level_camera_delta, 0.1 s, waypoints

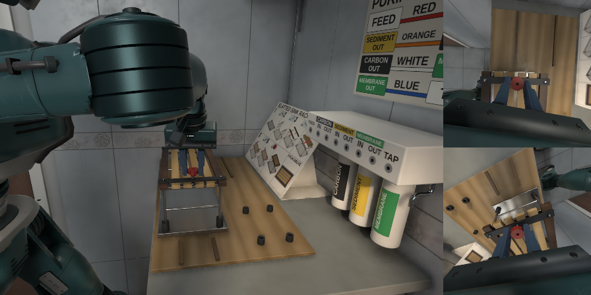R -63 248 590, 0 97 24, -100 0 -2, 27. L -110 242 845, 0 94 35, 100 0 1, 27. Base. Camera 432, 1 31 95, 100 -3 0

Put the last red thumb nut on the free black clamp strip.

R500500500500501501473 L500507500500500500473 B500500500
